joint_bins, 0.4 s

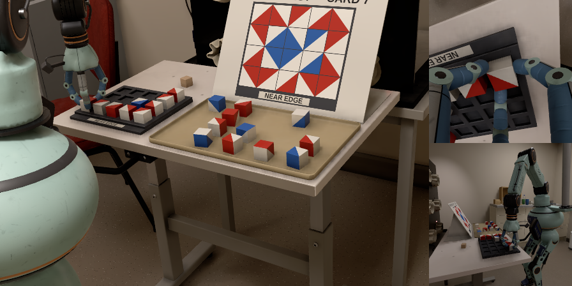R joints -34 52 92 -7 31 -2, 420 306 762, -2 0 -100, 75 66 -1, 35, tips 0 -25 147, 22 12 147, -22 13 147. Torso joints 281. Base. Camera -538 -780 1312, 72 52 -45, 55 -83 -9

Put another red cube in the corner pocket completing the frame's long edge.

128 129 126 128 129 128 37 128 124 129 131 131 130 125 131 129 128 128 128 128
